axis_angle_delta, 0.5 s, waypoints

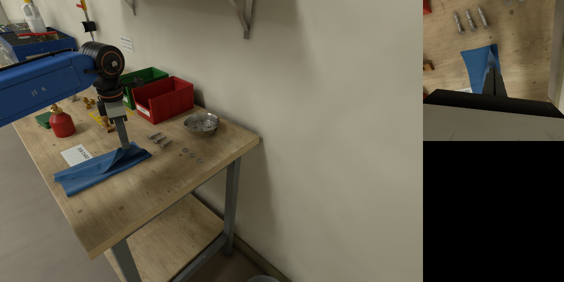R 667 -356 83, 0 -1 -100, -91 -42 0, 2. Camera 53 -641 544, 81 0 -59, 0 -100 0

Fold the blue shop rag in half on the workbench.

position: 6.6 2.0 -2.5; rotation: 0.02 -0.02 -1.00 17.9; gripper: 0.0
